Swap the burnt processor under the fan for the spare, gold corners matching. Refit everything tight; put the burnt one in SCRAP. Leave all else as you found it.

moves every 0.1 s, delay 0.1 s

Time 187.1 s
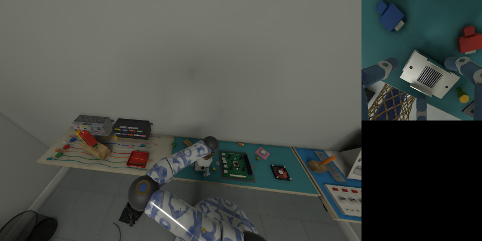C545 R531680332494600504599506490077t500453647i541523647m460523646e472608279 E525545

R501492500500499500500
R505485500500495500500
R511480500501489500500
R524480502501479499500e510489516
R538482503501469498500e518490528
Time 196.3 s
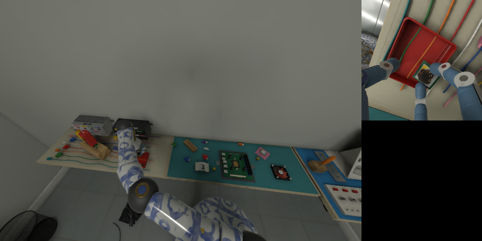C545 R433674349500600500512500599043t500455647i521510650m481509649e471611278 E525545

hold
R500500501
R498506500
R495518497500499500500
R494524497500498500500
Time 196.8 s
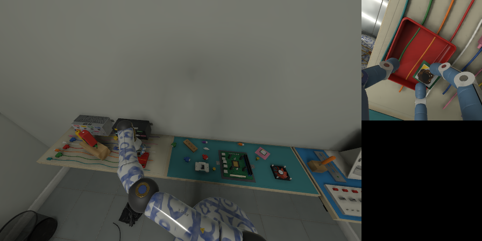C545 R432676349500600500512500599043t500455647i521510650m481509649e471612278 E525545

R497522499
R500514500
R500506500
hold
Ri497499499m504500499
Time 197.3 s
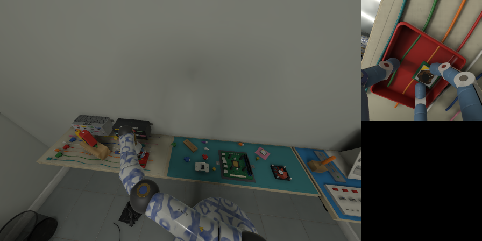C545 R431684349500600500510500599043t500455647i521510650m481508649e471616278 E525545

hold
Ri498500500m502500500
Ri499500500m500499500
Rt500499500i501501500m499500500
Rt500498500i502501500m499501500
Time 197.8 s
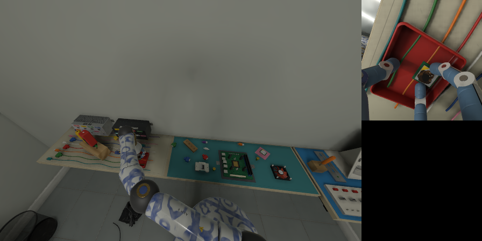C545 R431684349500600500510500599044t500455647i521510650m480508649e471616278 E525545

Rt500497500m498502499
Rt500496500i503502500m497502500
Rt500491500i508505498m491506499
Rt500490500i513509497m486510498
Ri514510497m484511498
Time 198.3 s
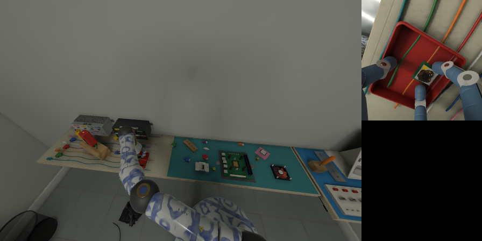C545 R431684349500600500510500599061t500446647i528515649m473513648e471616278 E525545

hold
Rm494505499
Rt500505500i502503500
Rt500510500
Rt500505500i494498499m506498499
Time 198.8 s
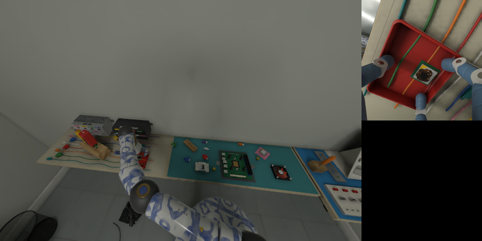C545 R431684349500600500510500599075t500449647i537521647m463521646e471616278 E525545

Rt500515498i480489494m520489494
Rt500524494i468482487m532482487
Rt500503500i506504501m494504501
hold
hold
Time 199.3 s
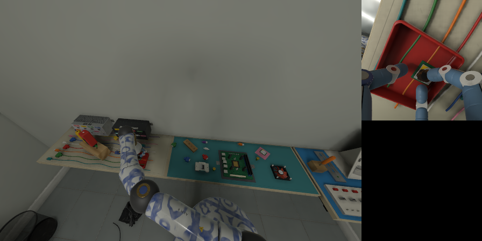C545 R431684349500600500510500599039t500465645i521512643m479512642e471616278 E525545

hold
R500499500
R500498500
R501496500
R501493499
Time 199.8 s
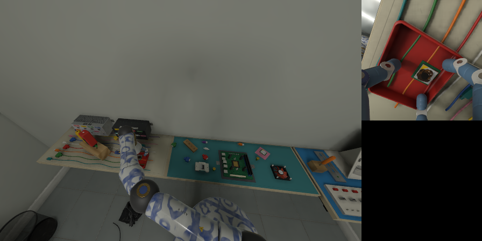C545 R431683349500600500510500599070t500457647i537522647m463522646e471616278 E525545

R501485499
R502476500
R510472500500498500500e498488495
R523472500500497500500e495488489
R537476501500496499500
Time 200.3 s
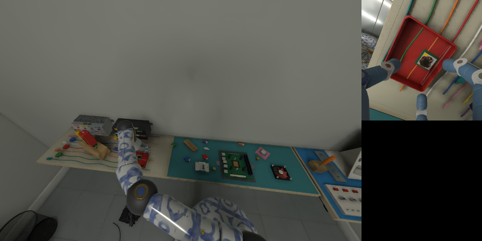C545 R436671349499600500508500600070t500457647i537522647m463522646e470609275 E525545

R551480502500495499500
R559485502500494499500e497487487
R561487501499494499500e499490492
R562490502499494499500e501491498
R563492502500494499500e502492502
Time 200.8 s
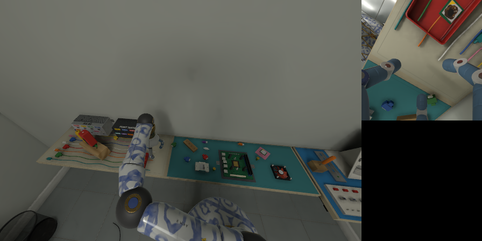C545 R466663350499600500497500600070t500457647i537522647m463522646e469602269 E525545

R563494502500494499500e504492506
R562495502500494499500e506492512
R563496503500494499500e507494515
R564496503500495498500e509493518
R563497502499495498500e512493523
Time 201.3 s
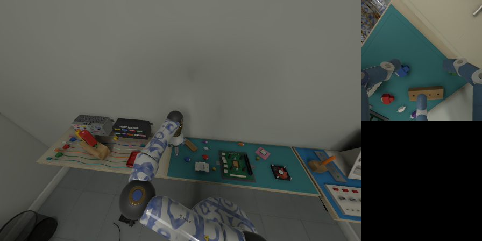C545 R497660351499600501487499599070t500457647i537522647m463522646e471598273 E525545

R563498502499494499500e514494526
R564499503500494499500e517494528
R563499503500494499500e519495529
R562500502500494499500e523494531
R562500502500494499500e526495532
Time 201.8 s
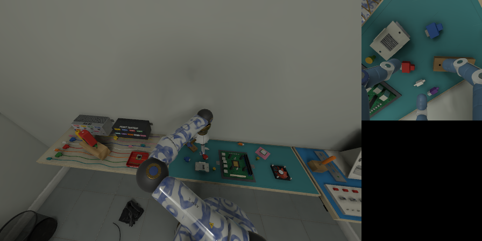C545 R534659353499600500475500597070t500457647i537522647m463522646e483593291 E525545

R563500502500495499500e529495532
R562501502500495499500e533497533
R562502502500494499500e536499532
R562502503501494499500e540499531
R562502503501494500500e542500529
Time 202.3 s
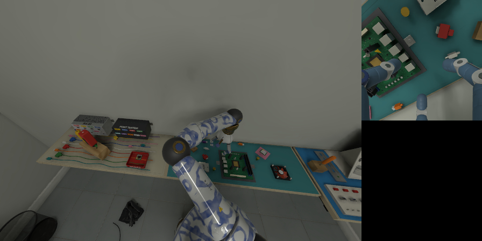C545 R569660354500600500465500594070t500457647i537522647m463522646e502591308 E525545

R562502502500494499500e545501527
R561503502500495499500e547501523
R561504502501495499500e550504521
R562504502501494499500e552506518
R562506502501494499500e553507514
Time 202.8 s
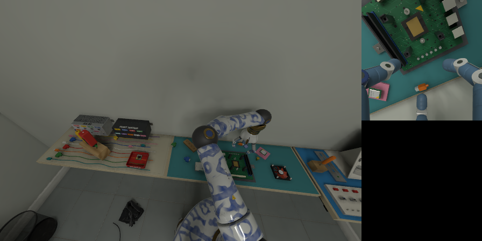C545 R599662355500600500456500590070t500457647i537522647m463522646e523592319 E525545

R561507502501495499500e556509511
R561508502501494500500e559512507
R560510503501494499500
R557513503501495499500
R547514502501496499500
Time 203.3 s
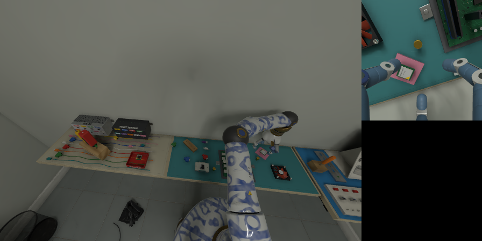C545 R636667356499600499445500584070t500457647i537522647m463522646e562599324 E525545

R533517502501496499500
R518514502
R507506502
hold
hold
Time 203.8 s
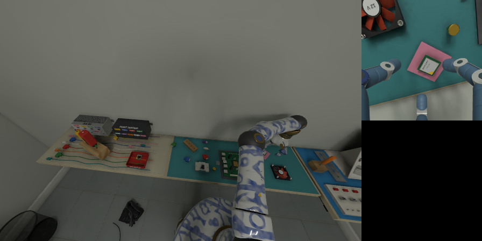C545 R645672357500600500442500582070t500457647i537522647m463522646e572603322 E525545

R499500500
hold
Rt500498500i489493500m511493500
hold
hold
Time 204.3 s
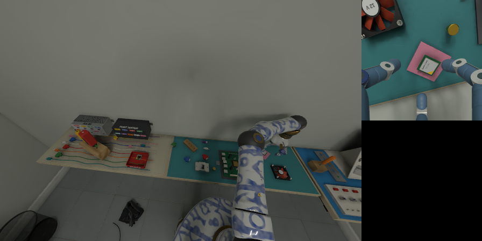C545 R645672357500600500442500582060t500456647i530518647m469518647e572603322 E525545

hold
hold
hold
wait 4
R498512501500497500500e497509502
R497523502500495500500e497515503
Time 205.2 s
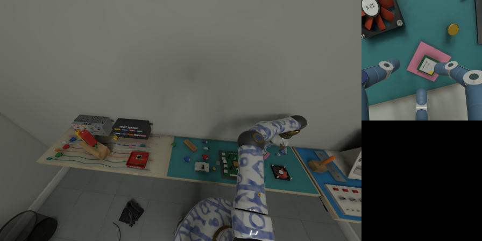C545 R645675357500600500441500581054t500455646i526515647m474515646e571605323 E525545

R498523502
R499516500
R500508499
hold
hold
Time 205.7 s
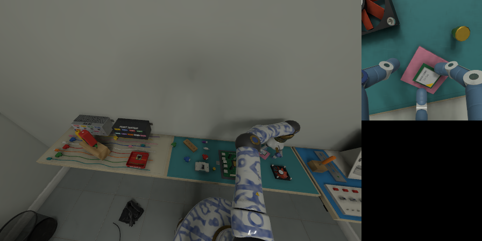C545 R644682357500600500439500579054t500455646i526515647m474515646e571608323 E525545

hold
Ri497499501m503499501
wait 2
Ri496498500m503498500
Ri496497499m503498500
Ri496497499m503498500
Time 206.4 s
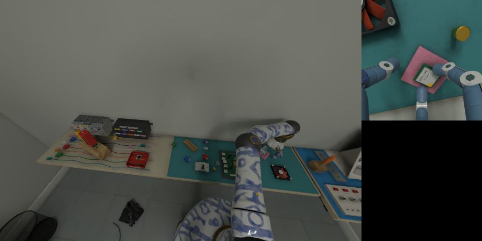C545 R644682357500600500439500579048t500455646i522513647m478513647e571608323 E525545

Ri496498499m504498499
Ri496498499m504498499
Ri498499500
hold
hold
Ri502502499m497501499
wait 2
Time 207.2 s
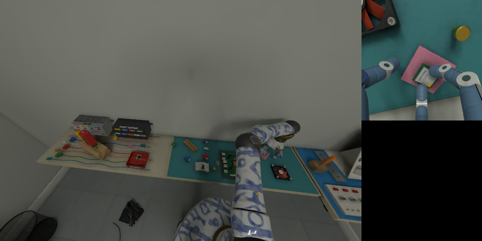C545 R644682357500600500439500579043t500455647i519511647m481511646e571608323 E525545

Ri504502500m496503500
Ri504502501m496503501
Ri505502501m496503501
hold
Ri503501500
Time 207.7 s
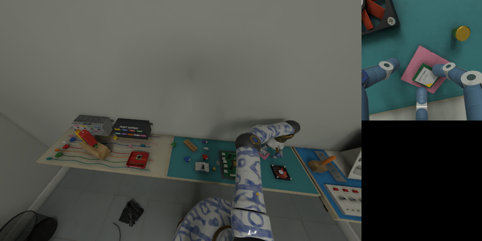C545 R644682357500600500439500579051t500455647i524514647m475515646e571608323 E525545

hold
hold
R501501500
R501502501
hold
hold
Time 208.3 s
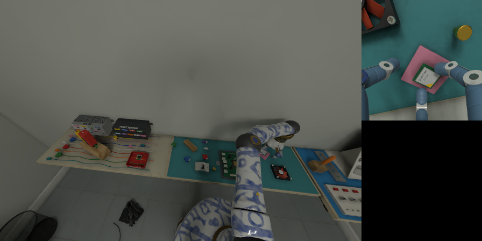C545 R645683358500600500439500579054t500455647i526515647m474515646e572609323 E525545

R500500500
hold
Ri497499501m502498501
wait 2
Ri497498500m504498500
Ri496497499m504498499
Rm504498499
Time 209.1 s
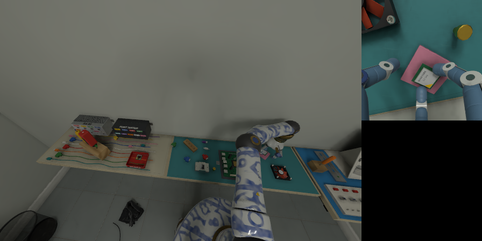C545 R645683358500600500439500579048t500455647i523513647m478513647e572609323 E525545

Ri496498499m504498499
Ri496498500m504499500
hold
Ri496499500m504500500
Ri495499499m506500499
Ri493499498m507500498
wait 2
R500499500i495499499m504500499
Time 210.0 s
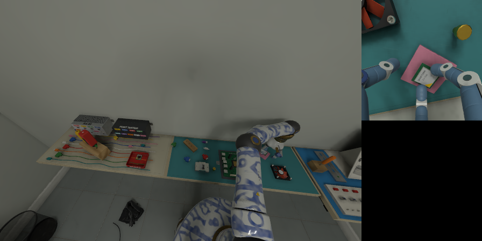C545 R645682358500600500439500579046t500455647i521512648m479512648e572609323 E525545

R500498500
R500496500
R500493500
R500491500i496500499
R500490499
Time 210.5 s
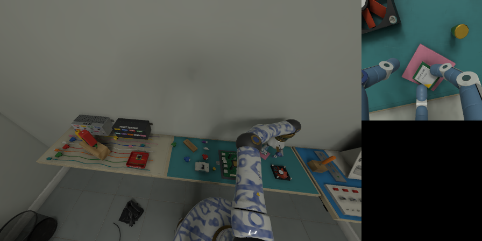C545 R645680358500600500439500579045t500455647i520511648m479512648e572607323 E525545

R500488499
R500487500
R500492500
hold
hold
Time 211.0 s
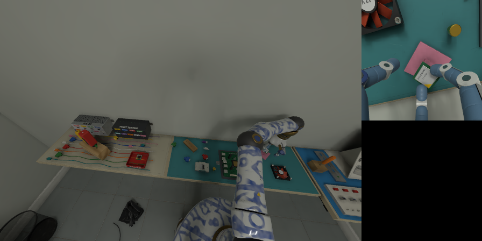C545 R645675358500600500439500579045t500455647i520511648m479512648e571604323 E525545

R491496497500519501500e489501503
R481493495500538501500e477497505
R476492494499547500500e472494505
R476492493499550501500e473495504
R476491493499550501500e474495503
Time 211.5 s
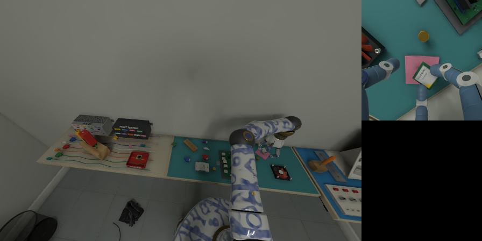C545 R636672355500600500500500600045t500455647i520511648m479512648e561603325 E525545

R475491492499550501500e475497503
R475492492499551501500e475498502
R475493493499551502500e476499501
R475492493499550502500e477498500
R475492493498550501500e475498499
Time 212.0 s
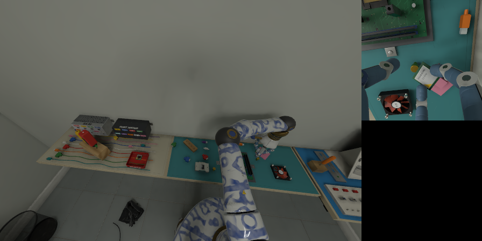C545 R622667351498600501582501558045t500455647i520511648m479512648e546601325 E525545

R475493492498551501500e475499498
R475494492498551501500e477500498
R475494493498551501500e476501497
R475494493498551501500e477503497
R475495492498550502500e477503496
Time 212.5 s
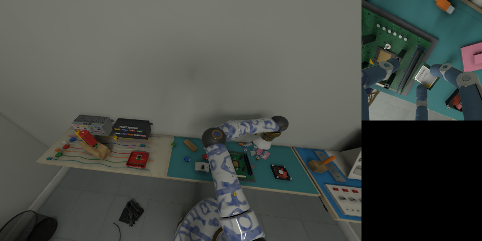C545 R608664347497600501594503465045t500455647i520511648m479512648e532601324 E525545

R475496492498550502500e477502495
R474498492497551501500e476503494
R475499493497551501500e477505494
R476503493497550501500e478508494
R478509493497547501500e479511494
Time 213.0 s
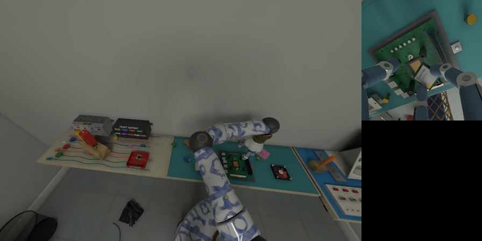C545 R594663343496600501526502403045t500455647i520511648m479512648e519604321 E525545

R486520496498535501500e487515497
R495529498499522501500e494518500
R499531500499511501500e498515501
R499527500e499515501
R500516500e501508501
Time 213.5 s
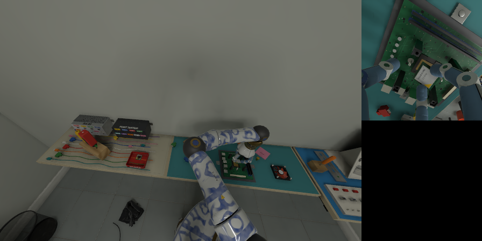C545 R590677341495600500488499401045t500455647i520511648m479512648e515612320 E525545

Re499503500
hold
hold
R498502499
R497503499500500499500
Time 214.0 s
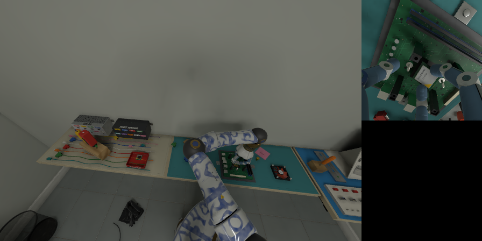C545 R590679341495600500488500401045t500455647i520511648m479512648e515614320 E525545

R498503499
R499503499
R500504500
R500503500
R501502500
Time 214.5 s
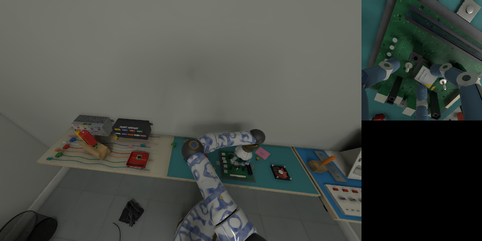C545 R589681341496600500488500401045t500455647i520511648m479512648e514614320 E525545

R501502501
R501503501
R501502501
R501502501
hold
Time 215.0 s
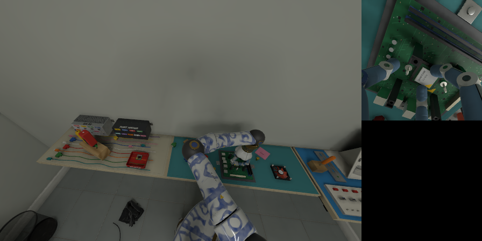C545 R590682342496600500488500401046t500455647i520512648m478513648e514615320 E525545

R500502500i499499500m503499499
hold
hold
R500500499
hold
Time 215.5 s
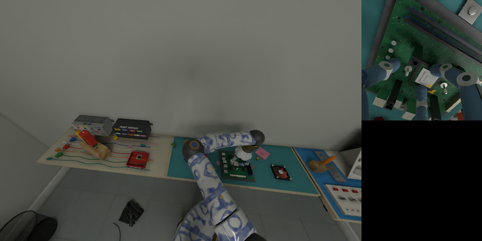C545 R590682341496600500488500401046t500455647i520511648m478512648e514615320 E525545

R500500500
Rm502500499
Ri499500500m501500500
Ri501500500m499500500
Rt500498500i501501500m499501500
Rt500497500i502501500m498501500
Rt500496500i503502500m497502500
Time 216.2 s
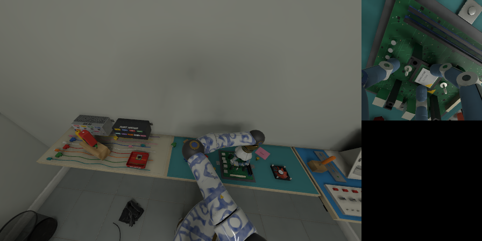C545 R590682341496600500488500401047t500455647i521511648m478512648e514615320 E525545

Rt500494500i507504500m494504500
Rt500494500i511507499m489506499
Rt500496500i514508499m488507499
Rt500495500
Ri506504499m495503499
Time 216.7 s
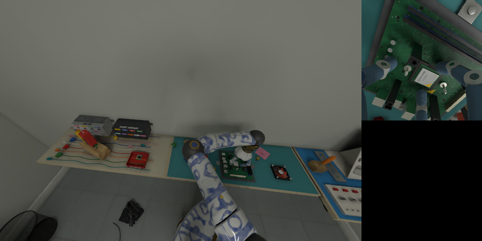C545 R590682341496600500488500401068t500451646i533518647m466519647e514615320 E525545

Rt500494500
hold
Rt500493500
R500499501
R500496501t500492500
R500492501
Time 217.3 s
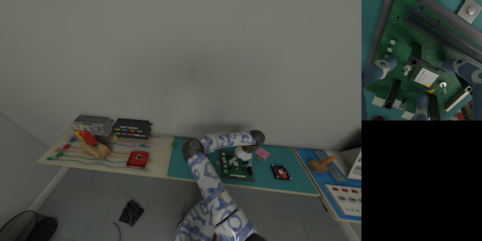C545 R590682341496600500488500401074t500450646i536521646m463521647e514615320 E525545

R500487501500499498500
R500484500500498496500t500501500
R499484499500499496500t500506500e492498496
R500487499t500508500e496498498
R500493500t500507500e501497500
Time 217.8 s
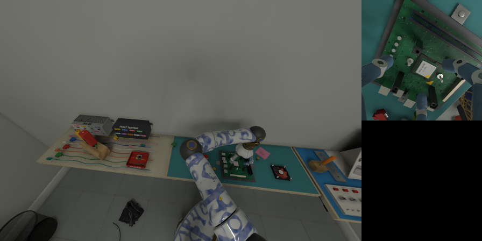C545 R590674341500600500489500401075t500448646i536521646m463521647e512612319 E525545

Rt500506500e500499500
R500500500t500505500
Rt500505500
Rt500505500
Re503473498
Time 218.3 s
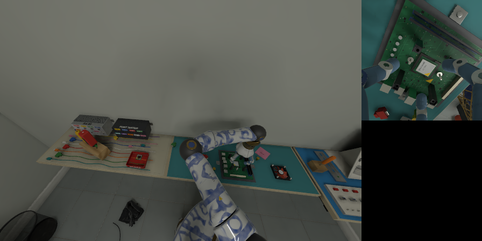C545 R590674341500600500489500401069t500456646i536521646m463521647e511612319 E525545

Re507446494
Re512439491
Re518441488
Re523444486
Re527450485
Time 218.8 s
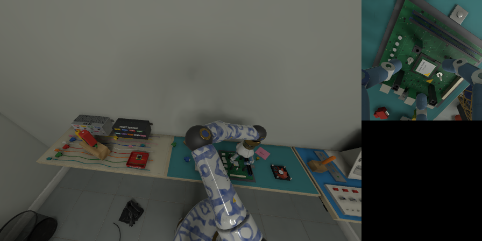C545 R590674341500600500489500401068t500458646i537521646m463521647e519581313 E525545

Re530456484
Re532461483
R500499499499499500500e533466483
Re534472483
R500499500500500500500e533477484
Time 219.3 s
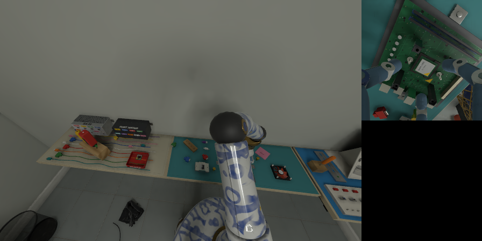C545 R590674341500600500490500401068t500458646i536521646m463521647e537561304 E525545

Re532480485
Re531484486
Re530488486
Re525491488
R500499501
